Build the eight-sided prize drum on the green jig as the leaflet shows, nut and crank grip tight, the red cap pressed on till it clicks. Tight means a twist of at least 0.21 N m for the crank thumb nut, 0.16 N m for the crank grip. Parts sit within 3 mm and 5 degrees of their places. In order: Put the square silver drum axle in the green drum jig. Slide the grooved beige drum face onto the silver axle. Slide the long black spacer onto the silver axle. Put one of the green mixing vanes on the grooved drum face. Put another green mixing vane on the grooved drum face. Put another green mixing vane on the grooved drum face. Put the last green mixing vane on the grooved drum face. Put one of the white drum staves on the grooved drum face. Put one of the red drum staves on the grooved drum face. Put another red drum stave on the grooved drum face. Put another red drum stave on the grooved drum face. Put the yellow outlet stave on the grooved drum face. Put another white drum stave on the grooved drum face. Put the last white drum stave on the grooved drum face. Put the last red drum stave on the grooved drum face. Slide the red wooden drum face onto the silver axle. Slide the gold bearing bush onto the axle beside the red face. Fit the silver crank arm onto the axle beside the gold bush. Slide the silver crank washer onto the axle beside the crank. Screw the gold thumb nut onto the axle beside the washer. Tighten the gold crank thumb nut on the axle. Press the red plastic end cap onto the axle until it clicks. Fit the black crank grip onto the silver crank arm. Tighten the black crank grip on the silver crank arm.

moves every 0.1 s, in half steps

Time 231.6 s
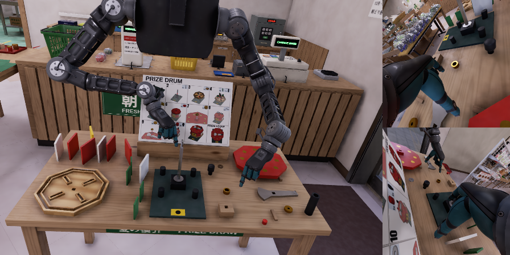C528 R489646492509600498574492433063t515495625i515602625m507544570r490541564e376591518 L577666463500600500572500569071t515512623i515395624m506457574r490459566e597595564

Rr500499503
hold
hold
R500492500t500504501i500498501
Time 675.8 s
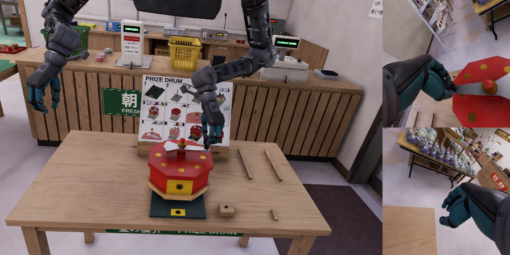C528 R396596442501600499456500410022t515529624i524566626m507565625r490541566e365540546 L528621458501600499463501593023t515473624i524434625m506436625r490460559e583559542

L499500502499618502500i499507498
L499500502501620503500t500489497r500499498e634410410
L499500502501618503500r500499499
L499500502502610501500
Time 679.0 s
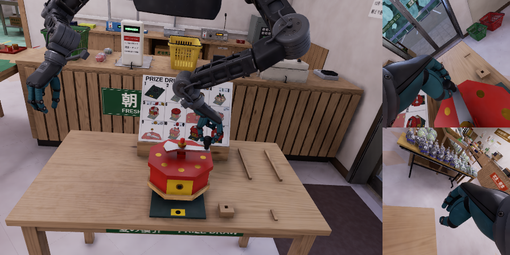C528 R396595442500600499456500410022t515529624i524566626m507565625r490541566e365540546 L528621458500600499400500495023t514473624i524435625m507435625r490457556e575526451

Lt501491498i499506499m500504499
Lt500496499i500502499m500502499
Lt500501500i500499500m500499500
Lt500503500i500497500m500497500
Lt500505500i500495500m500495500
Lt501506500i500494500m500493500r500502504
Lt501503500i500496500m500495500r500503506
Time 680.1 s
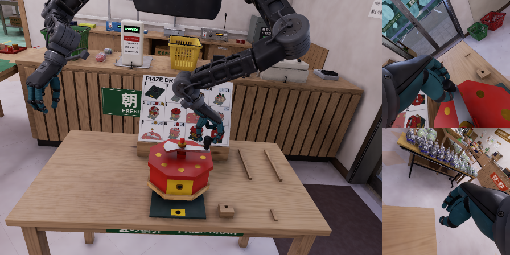C528 R396595442500600499456500410022t515529624i524566626m507565625r490541566e365540546 L528621458500600499400500491036t514479624i524428625m507428625r490460565e576527452

L500500500500432500500r500500501
L501500498500404500500r500500501
L501500498501386498500
L500500500501382498500e546510532
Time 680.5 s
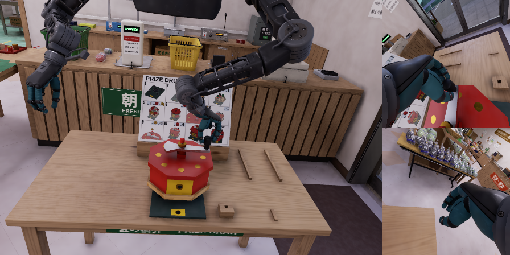C528 R396595442501600499456500410022t515529624i524566626m507565625r490541566e365540546 L528621458501600499423500436036t514479624i524428625m507428625r490460566e581530456

L500500500500382500500
L503500499499382502500
L503500499499380502500
L502500501500380500500e574492555
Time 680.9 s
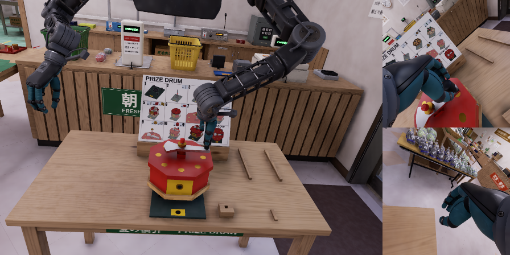C528 R396595442501600499456500410022t515529624i524566626m507565625r490541566e365540546 L528621458501600499497499400036t514479624i524428625m507428625r490460566e593531465

L500500500501382503500
L500500500499382502500
L502500501499382502500
L501500503499382502500e566472569
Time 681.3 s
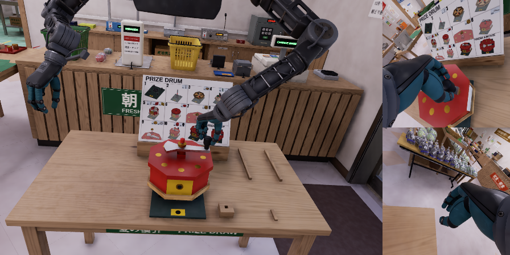C528 R396595442501600499456500410022t515529624i524566626m507565625r490541566e365540546 L528621458502600500572499430036t514479624i524428625m507428625r490460566e607529478

L501500503499390502500
L501500503499402502500
L499500502497418501500
L497498501497430501500
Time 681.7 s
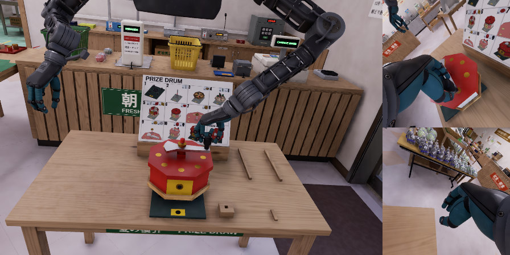C528 R396596442501600499456500410022t515529624i524566626m507565625r490541566e365540546 L529622458502600501600498494036t514479624i524428625m507428625r490460566e617523489

L496498502498442503500
L498498503499448502500
L498500503500450500500
L497500501500448500500
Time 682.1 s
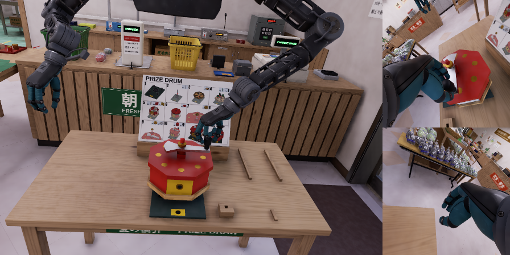C528 R396595442501600499456500410022t515529624i524566626m507565625r490541566e365540546 L528621459501600500595499532036t514479624i524428625m507428625r490460566e619524497

L499500502500444500500
L499500502498436499500
L499500502498424499500
L498502499498408499500
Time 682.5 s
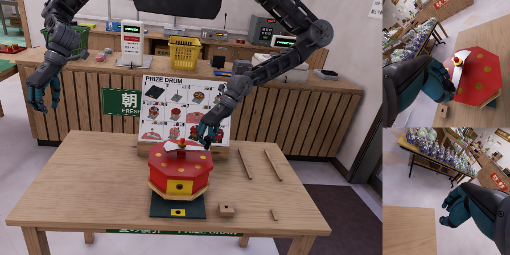C528 R396595442501600499456500410022t515529624i524566626m507565625r490541566e365540546 L528621459501600500572499569036t514479624i524428625m507428625r490460566e618532511

L498500499498394499500e447576601
L498500499498386499500
L498500499498382499500
L498500499498380499500t501497500i500503500m500504500e374592588
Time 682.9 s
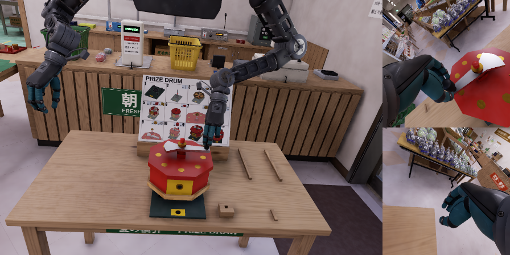C528 R396596442501600499456500410022t515529624i524566626m507565625r490541566e365540546 L528621458500600500504500600036t514479624i524428625m507428625r490460566e603548531

L497500501498380499500t501495500i500505500m500505500
L497500501501382498500i500505500m500505500e346572549
L495500501501402498500t500496500i500505500m500505500
L493500500501430498500t500496500i500505500m500505500
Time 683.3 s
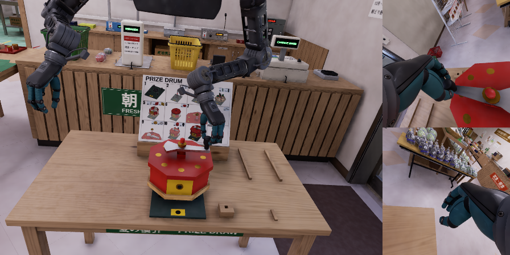C528 R396595442500600499456500410022t515529624i524566626m507565625r490541566e365540546 L528621458499600499437500577027t515475624i524432625m507433625r490460566e576562542

L496500500501462498500i499500500m500505500
L497500501501484498500t501498499i499502499m500502499
Lt501494498i499504499m499503498r500500498
Lt501491498i499506499m499505498r500500497
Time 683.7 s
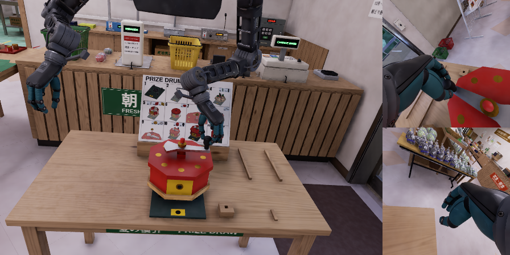C528 R396595442500600499456500410022t515529624i524566626m507565625r490541566e365540546 L528621458501600499420501560024t515473624i524433625m506434626r490460566e568564542

Lt501493499i500505499m500504498
Lr500500497
L497500501500502500500r500500497
L497500501500516500500i499505499
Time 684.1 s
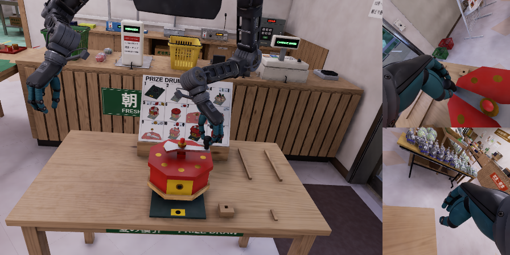C528 R396595442501600499456500410022t515529624i524566626m507565625r490541566e365540546 L528621458501600499420501560024t515473624i524434626m507434625r490460562e568564542

L498500499499536502500t502492498m499505498r500500497e552488494
L500500500499568502500t502491498i499506498
L500500500502598501500r500499497
L500500500500614500500t501491498e645432451
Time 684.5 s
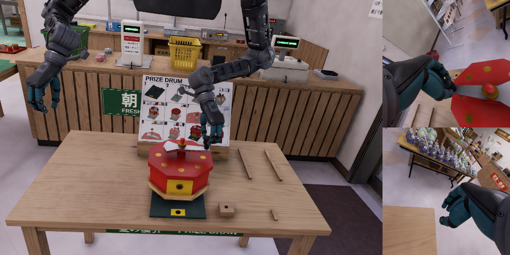C528 R396595442501600499456500410022t515529624i524566626m507565625r490541566e365540546 L528621458501600499453501588023t516472624i524434625m506435625r490459558e585559540

L498500499500618500500t500491498r500499498
L499500502501618503500r500499499
L497500501501620503500
L499500502501614503500r500499499
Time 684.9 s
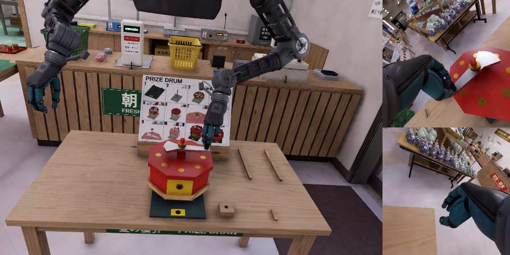C528 R396596442501600499456500410022t515529624i524566626m507565625r490541566e365540546 L528621458501600499534500594023t515472624i524434625m505435625r490458556e610542524

L499500502502604501500
L499500502502590501500
L499500502501578503500
L499500502501566503500
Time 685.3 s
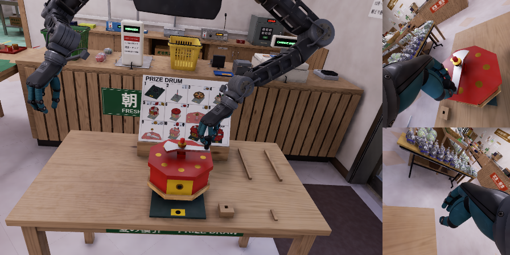C528 R396595442500600499456500410022t515529624i524566626m507565625r490541566e365540546 L528622458501600499584500554023t515472624i524434625m505435625r490457556e619529505

L499500502502558501500
L499500502502554501500
L499500502502552501500
L499500502502554501500
